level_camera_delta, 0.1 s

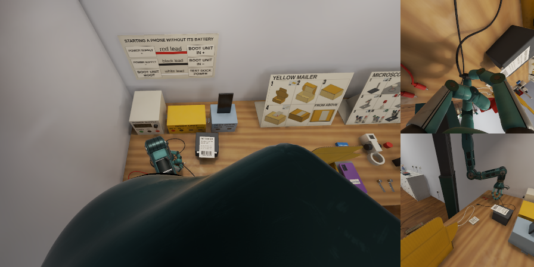R -103 783 251, 49 86 11, 84 -51 19, 19, tips 0 29 103, 11 6 150, -11 6 151. Base. Head -42 62. Camera 861, 0 88 47, 100 0 0

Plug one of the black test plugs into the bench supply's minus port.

R479498516500481501485t500500500i489494493m511493494 B500500500 E501500
